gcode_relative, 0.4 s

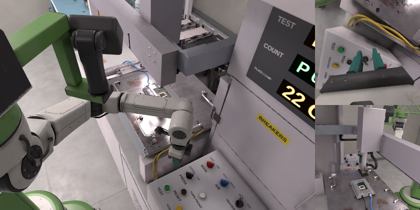R 634 334 41, 3 7 -100, 10 99 7, 30. Camera 672 -125 813, -19 67 -72, 96 29 2

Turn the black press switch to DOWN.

G91 G1 X51.2 Y-21.7 Z-10.5 A-3.4 B1.4 C5.1 S30.4
